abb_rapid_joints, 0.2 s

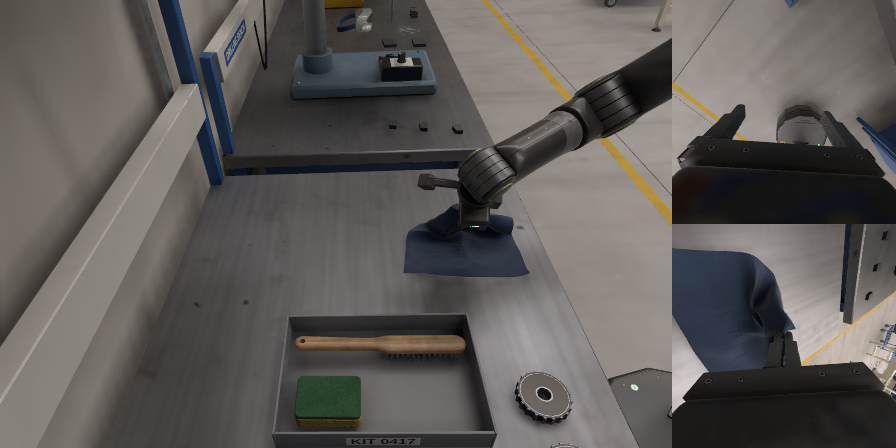R joints 12 41 73 13 -113 39, 362 -588 977, -47 -35 -81, -64 -49 59, 2. L joints 44 9 54 10 -97 5, 640 233 996, 0 0 -100, 0 -100 0, 110. Torso joints 924. Camera 1010 -242 1547, -50 -57 -65, -72 69 -5
T_ROB_R: MoveAbsJ [12.3,40.5,72.9,12.8,-113.1,39.3], vmax, fine, tool0;
T_ROB_R: g_MoveTo 2.3;
T_ROB_L: MoveAbsJ [43.8,8.5,54.2,10.2,-96.9,5.4], vmax, fine, tool0;
T_ROB_L: g_MoveTo 110.0;
Set_torso [924.0];

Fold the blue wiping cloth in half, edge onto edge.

T_ROB_R: MoveAbsJ [17.0,36.2,67.2,5.5,-113.5,37.8], vmax, fine, tool0;
T_ROB_R: g_MoveTo 4.4;
T_ROB_L: MoveAbsJ [43.8,8.6,54.0,10.2,-96.8,5.3], vmax, fine, tool0;
